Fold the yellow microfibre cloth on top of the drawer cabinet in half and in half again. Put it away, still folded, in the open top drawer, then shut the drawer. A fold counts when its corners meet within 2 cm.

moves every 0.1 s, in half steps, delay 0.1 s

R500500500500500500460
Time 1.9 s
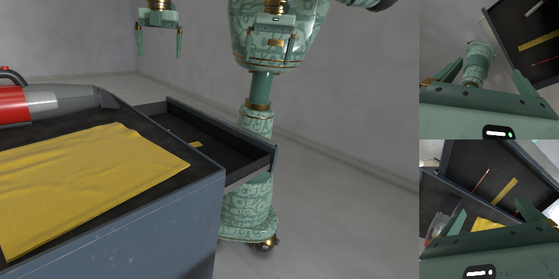C527 R463525439500600500600500493110e431459503 L547521430500600500400500506110e619469432

R502500487500488503460 L516500499
R505504468498472507460 L540498495
R509508445497452511466 L565498491
R512510428497438514500 L584500487
R514510418497430517500 L592500487e589502507
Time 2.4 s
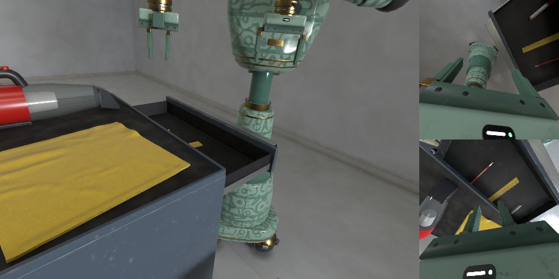C527 R464526433496600499599504513038e434465498 L554521429500600500400500506110e627468432

R514510415494428517500 L592500487e587504514
R514510416494426517500 L594500489e589500518
R514510416495426518500 L594500489e587498522
R515510414495426518500 L595500487e585498529
R514510413495426518500 L595500487
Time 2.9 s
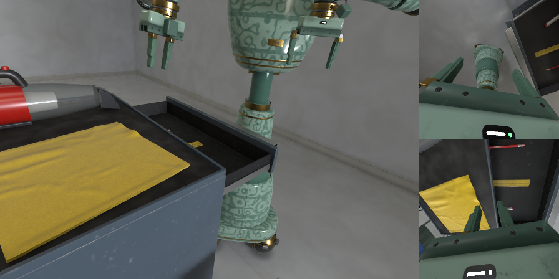C527 R467529411486598490569517570036e445478482 L579521425500600500400500506110e650469435

R512510414498428521500 L585500488
R512510417502430526500 L570500492
R512510417505432528500 L544500494
R512510414506432530500 L520500498
R511510413506430530500
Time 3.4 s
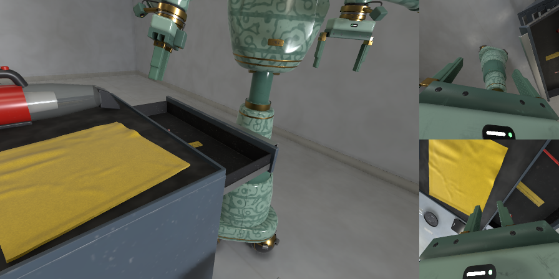C527 R471532388477595480508523597036e458482468 L599521422500600500400500506110e668467443

R511510415506430530500
R512510417505432531500
R515508414505432531500
R514506421505438528500
R510504435505448523500
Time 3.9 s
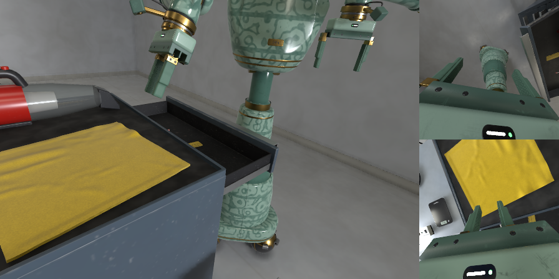C527 R475535364468589468440507580036e473477453 L599521422500600500400500506110e668467443

R505502459501466516500
R502500482498484507500
hold
hold
L500500500
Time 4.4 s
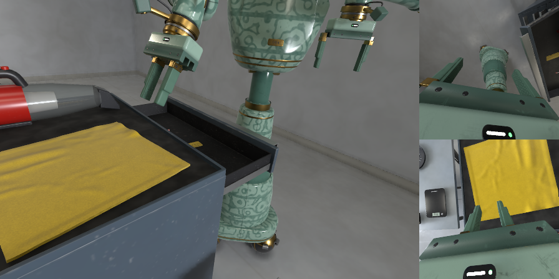C527 R476536356467587463425499566036e481474447 L599521422500600500400500506110e668467443

hold
L500502500
Re496502498 L500504500e501502499
L501506501e503500497
L501508501e502502496
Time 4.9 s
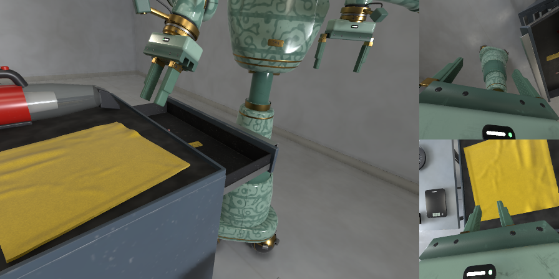C527 R476536356467586462425500566036e480474447 L599522422500600500400500506110e668467443

L500512500e500506497
Re494512500 L500514500e500508497
Re493512501 L499516501e500510497
Re492516500 L500518503e502514496
Re490516498 L500522503e502516496
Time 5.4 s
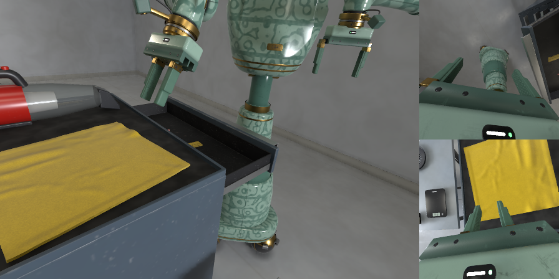C527 R476536356467586462425500566036e478477447 L599525422500600500400500506110e668469443

Re490518498 L500524500e502518496
Re492520500 L500524500e502520496
Re490522498 L501528501e502522496
R501496501e490522498 L501530501e502524496
Re490524498 L500532500e502528496
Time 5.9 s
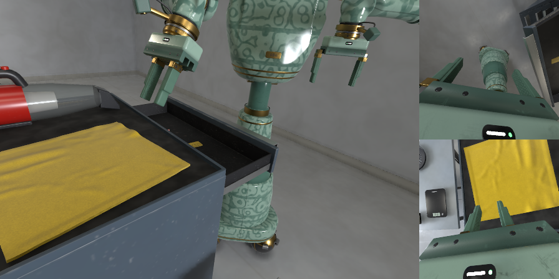C527 R476536356467586462425500566036e475482447 L599532422500600500400500506110e668474442

Re490526498 L500532500e502530496
Re489526497 L499534501e502530496
Re489526497 L500536503e502532496
Re490528495 L501540501e502534496
Re490530495 L500540500e502536496
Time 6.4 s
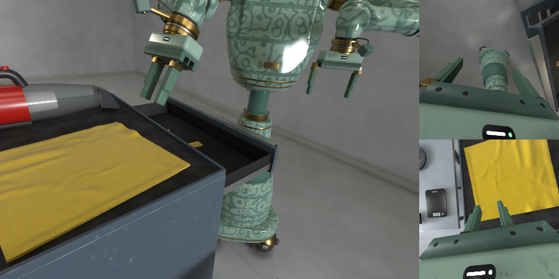C527 R476536356467586462425500566036e472489447 L599543422500600500400500506110e669482440

Re492530494 L500540500e500538494
R499498501e492530494 L500542500e500538494
Re492528494 L500544500e500538494
Re493528493 L500546503e500540494
Re493528493 L500546503e500542494
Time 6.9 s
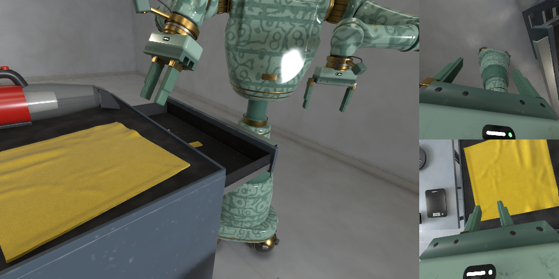C527 R476536356467586462425500566036e470497445 L599554422500600500400500506110e669492439

R501500501e495528491 L500546500e502542493
Re495528491 L500546500e502540493
Re495528491 L501546501e502542493
Re493528490 L501542501e502540493
Re495528489 L500540500e500540492
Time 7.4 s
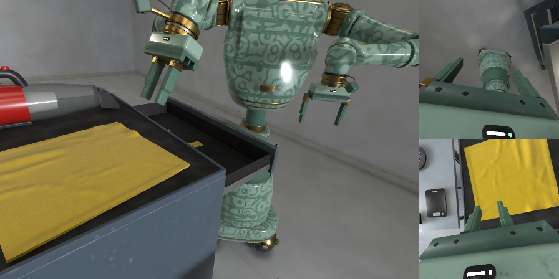C527 R476536356467586462425500566036e468505443 L599566422500600500400500506110e669503437

Re495528489 L499542501e500540492
Re495528489 L499544501e500542492
Re496528487 L501544501e502542490
R500500503e496528487 L500542500e502542490
Re496528487 L500542500e502542490
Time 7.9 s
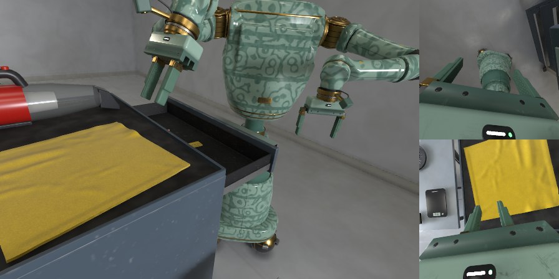C527 R476536356467586462425500566036e467512440 L599578422500600500400500506110e670514435

Re498526486 L500542500e502540490
Re498524486 L501542501e502540490
Re498524486 L501542501e502540490
Re498522486 L501540501e500540489
Re498520486 L500540500e500540489
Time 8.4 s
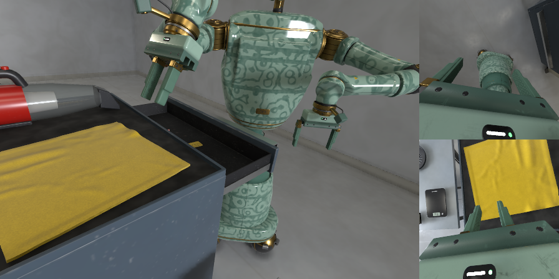C527 R476536356467586462425500566036e466519437 L599588422500600500400500506110e670525432

Re496520487 L500538500e500538489
Re496518487 L499538501e500538489
Re496518487 L500538503e502538487
R501500501e495518486 L501538501e500538486
Re495518486 L500538500e502540484
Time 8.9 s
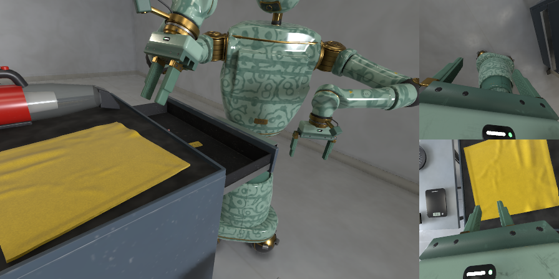C527 R476536356467586462425500566036e465524433 L599600422500600500400500506110e670535429

Re495514486 L499536501e502540484
Re493512487 L500534500e500538483
Re493510490 L501532501e500534486
R499500501e493508493 L501530501e500530489
Re495506494 L500528503e500528489
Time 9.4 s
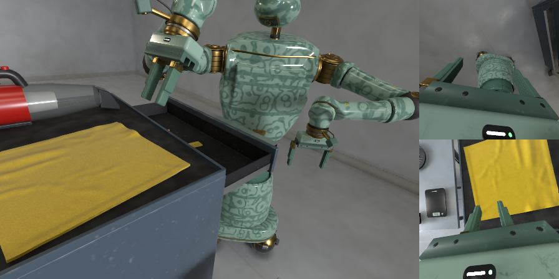C527 R476536356467586462425500566036e463528429 L599609422500600500400500506110e671545425

Re495506494 L499528501e500526489
R501502501e495504494 L500526500e499524490
Re496504496 L500522500e499520490
Re496504496 L501520501e500518492
Re497502497 L501518501e500516492
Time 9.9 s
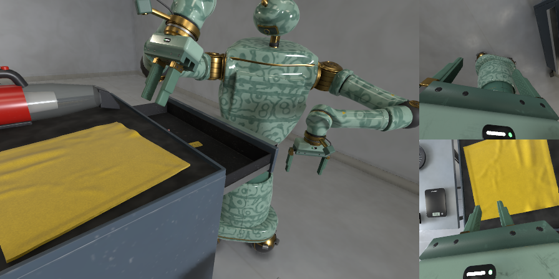C527 R476536356467586462425500566036e462529428 L599616422500600500400500506110e671552422

L499514501e499514493
L499512501e499512493
R499502501 L500510500e499508496
R500502500 L501508501e500504497
Le500502497
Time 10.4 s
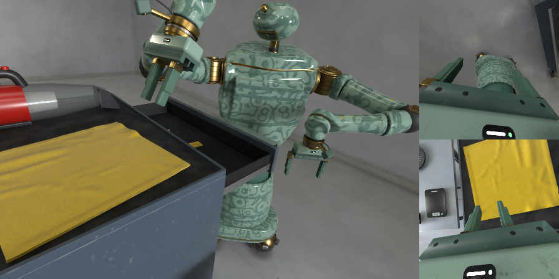C527 R476536356467586462425500566036e461529427 L599620422500600500400500506110e671555421

L500502503
hold
hold
hold
E496493
L500500500 E487475
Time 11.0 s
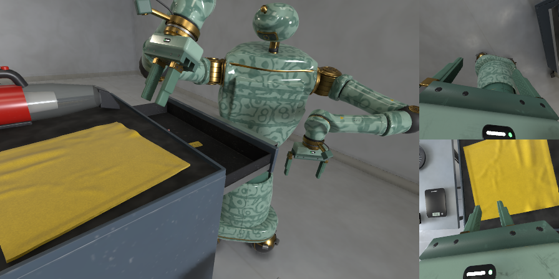C527 R476536356467586462425500566036e461529427 L599620422500600500400500506110e671555420

E479458
E477456
E484469
hold
hold
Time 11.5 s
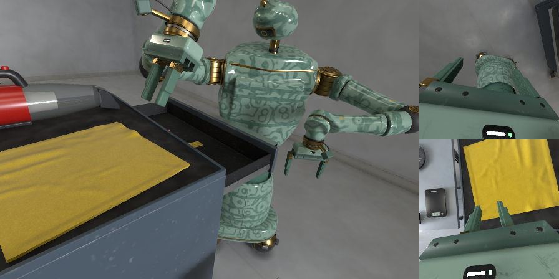C527 R476536356467586462425500566036e461530427 L599620422500600500400500506110e671555420

hold
hold
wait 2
R511516499503500497500
R524536497505500494500e501504498
R535556493509500492500e503502497
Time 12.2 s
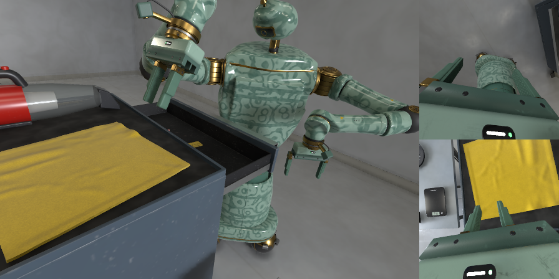C527 R477539356468587463425500566036e461530427 L599620422500600500400500506110e671555420

R542566491511498491500e507506495
R546572490512498489500e512514489
R545570491511500488500
R539562492508500491500
R529542494505500494500
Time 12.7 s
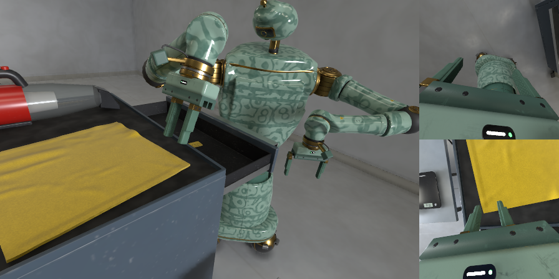C527 R488557353476593472425500566036e464533425 L599620422500600500400500506110e671556420

R518522500504500495500
hold
hold
R499500502
R499502502
R500514503
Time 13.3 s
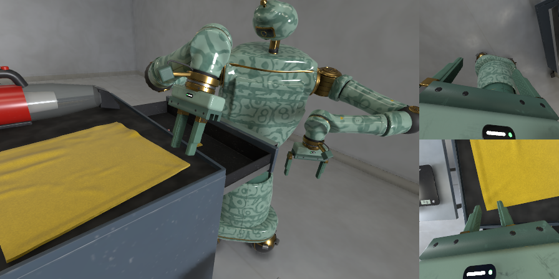C527 R492561353478594474425500566036e466536423 L599620422500600500400500506110e671555420

R502526504
R502532504
R502528504
R502522501
R502514501
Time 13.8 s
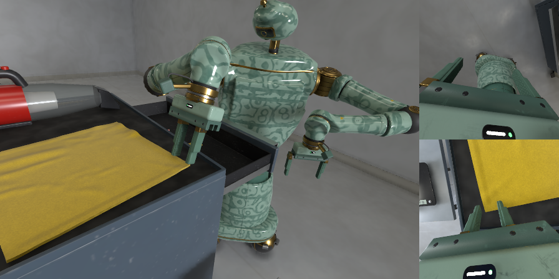C527 R492567353478594474425500566036e464540424 L599620422500600500400500506110e671555420

hold
hold
hold
R499500502
hold
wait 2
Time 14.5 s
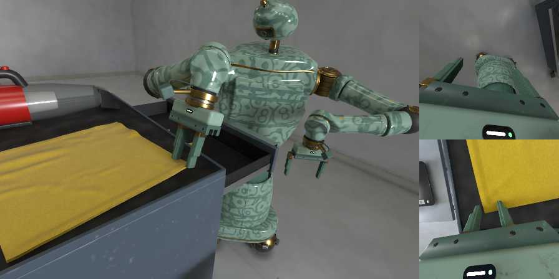C527 R492569354478594474425500566036e464541424 L599620422500600500400500506110e671555420

R499502502
R499504502
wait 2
R499504502500500500492
hold
R502502501500500500492
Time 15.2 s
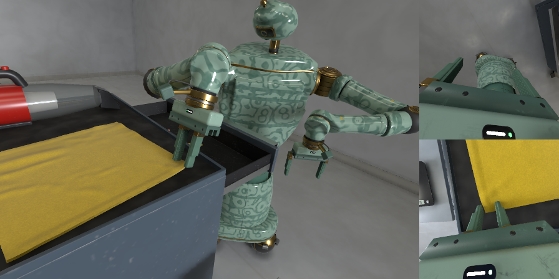C527 R492570354478594474425500566027e464542424 L599620422500600500400500506110e671555420

hold
R500504500500500500492
hold
R500502500501500498495
hold
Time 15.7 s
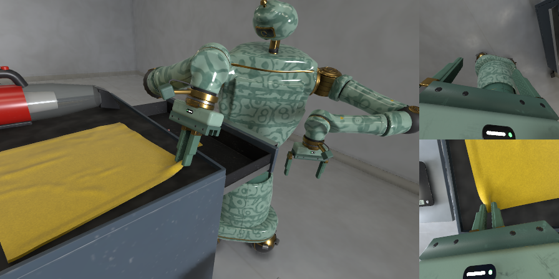C527 R492570354477594474425500566008e464542424 L599620422500600500400500506110e671555420

R502504501500500500497
hold
R497490503498498499497
R495468506498498496500
R485442514497500495500
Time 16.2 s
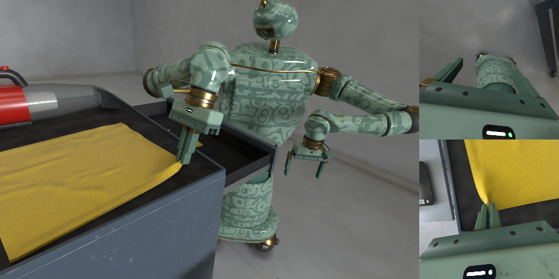C527 R491568354478594474424501565004e464541424 L599620422500600500400500506110e671555420

R476424524495500496500
R464422535495500496500
R455428543497500495500
R447440549495500493500
R439448555495500493500
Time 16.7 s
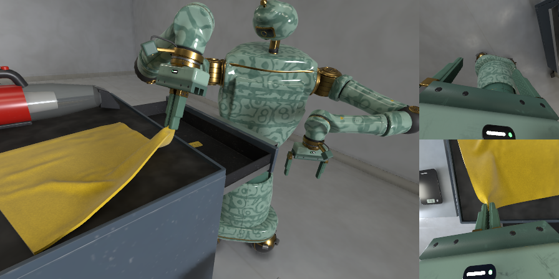C527 R483550362482594470424507565004e456532430 L599620422500600500400500506110e671555420

R435462560497500495500
R432474563497500495500
R429486563497500495500
R428496564497500495500
R428508564497502495500
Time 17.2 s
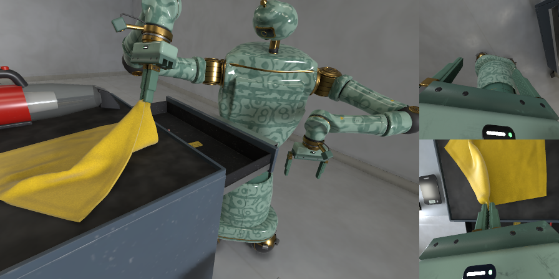C527 R465542377487593466425513565004e441530447 L599620422500600500400500506110e671555420

R431522564497500495500
R435536560497500495500
R439546555497500495500
R449550546497500495500
R463548537
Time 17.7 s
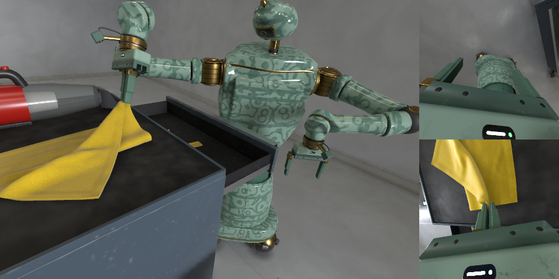C527 R447551393491592462426519564004e430537469 L599620422500600500400500506110e671555420

R477534523498500499500
R488514511
R497502503
hold
hold
hold
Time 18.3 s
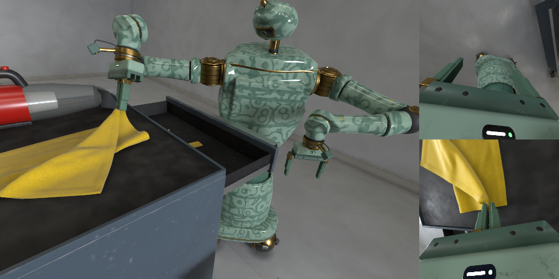C527 R443557397492592462426521564004e428539480 L599620422500600500400500506110e671555420

hold
R502498501
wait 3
R498506506498504499500
R496514510498506499500
R496526510500504500500
R499536504500502500500
R499538502
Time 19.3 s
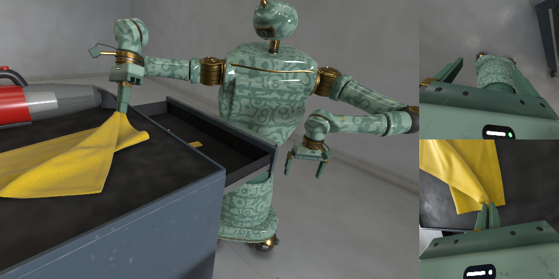C527 R443560398491592462428521566004e427539483 L599620422500600500400500506110e671555420

R502532501
R502518501
hold
hold
hold
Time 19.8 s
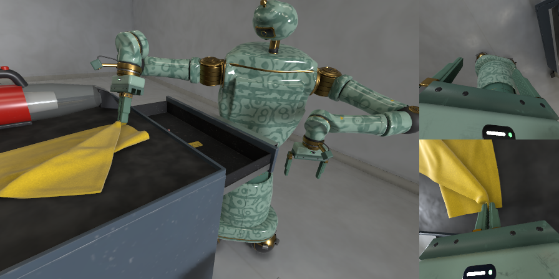C527 R443567398491592462428521566004e427539485 L599620422500600500400500506110e671555420

R499500502500500500532
hold
hold
R502498501
R502488501
R502470501
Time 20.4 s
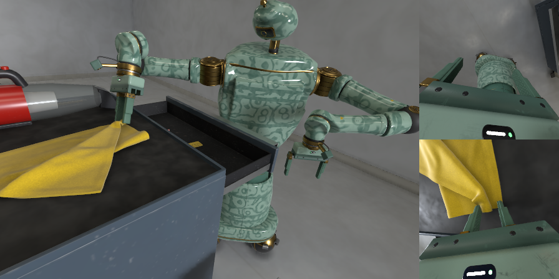C527 R442567398491592462428521566036e427539486 L599620422500600500400500506110e671555420

R501454496
R501446487499496502500
R503450466496488505500
R506464439495478509500
R507478416492472512500
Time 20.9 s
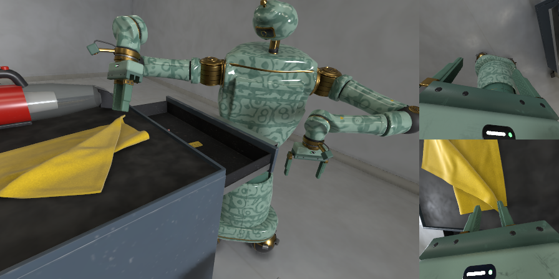C527 R443556395492591460426521563036e428539478 L599620422500600500400500506110e671555420

R509488402490466515500
R509492399487464515500
R509492396487464515500
R510492394487464515500
R510494397488466516500
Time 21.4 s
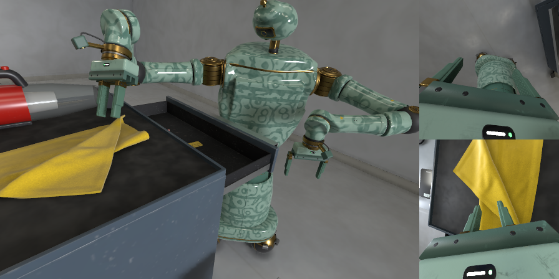C527 R445553370495587451408515536036e434542457 L599620422500600500400500506110e671555420

R510500400488468514500
R515510401488470514500
R516522403489472512500
R518532407489476512500
R517534417491480511500
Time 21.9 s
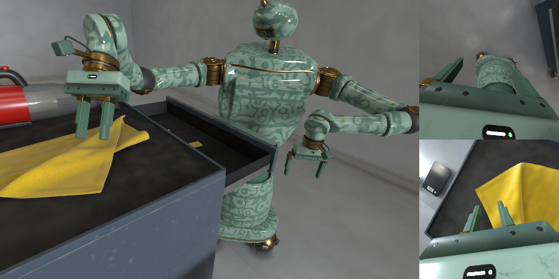C527 R449555343501583444400506507036e448544437 L599620422500600500400500506110e671555420

R514528432492484509500
R508518454493488505500
R503508479
R498500496496500502500
R499498502
